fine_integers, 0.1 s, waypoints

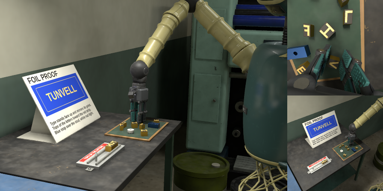R 657 -179 38, 1 1 -100, 71 -71 0, 33. Base. Camera 632 1560 536, 0 -98 -22, -100 -1 2
65704,-17851,3750,-28975,-11998,-165,3275,0,0,0

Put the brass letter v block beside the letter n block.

65798,-17829,3678,-28991,-11914,-91,1530,33,1,-6
